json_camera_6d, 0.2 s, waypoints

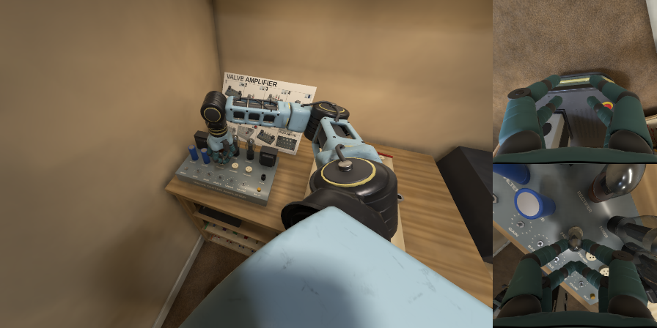R -90 -23 631, -1 61 79, 82 -45 35, 14, tips 19 -14 130, 19 16 130, -19 5 128, -19 -4 128. L -216 866 555, 7 69 72, -60 -55 58, 40, tips 19 28 131, 19 -28 131, -19 -28 131, -19 27 131. Base. Head -47 50. Camera 1399, 0 -64 -77
{"right": {"position": [-0.090, -0.023, 0.631], "rotation": [-0.566, -0.657, 0.498, 0.824, -0.446, 0.349], "gripper": 0.014, "thumb": [0.019, -0.014, 0.130], "index": [0.019, 0.016, 0.130], "middle": [-0.019, 0.005, 0.128], "ring": [-0.019, -0.004, 0.128]}, "left": {"position": [-0.216, 0.866, 0.555], "rotation": [-0.797, 0.474, -0.375, -0.600, -0.546, 0.585], "gripper": 0.040, "thumb": [0.019, 0.028, 0.131], "index": [0.019, -0.028, 0.131], "middle": [-0.019, -0.028, 0.131], "ring": [-0.019, 0.027, 0.131]}, "base": [0.000, 0.000, 0.000], "head": [-0.822, 0.874]}

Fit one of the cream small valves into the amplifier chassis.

{"right": {"position": [-0.089, -0.014, 0.641], "rotation": [-0.567, -0.647, 0.510, 0.824, -0.448, 0.347], "gripper": 0.000, "thumb": [0.019, 0.011, 0.117], "index": [0.019, -0.022, 0.105], "middle": [-0.019, -0.024, 0.106], "ring": [-0.019, 0.025, 0.106]}, "left": {"position": [-0.216, 0.865, 0.555], "rotation": [-0.797, 0.474, -0.375, -0.600, -0.544, 0.586], "gripper": 0.040, "thumb": [0.019, 0.028, 0.131], "index": [0.019, -0.028, 0.132], "middle": [-0.019, -0.028, 0.132], "ring": [-0.019, 0.028, 0.132]}, "base": [0.000, 0.000, 0.000], "head": [-0.822, 0.874]}
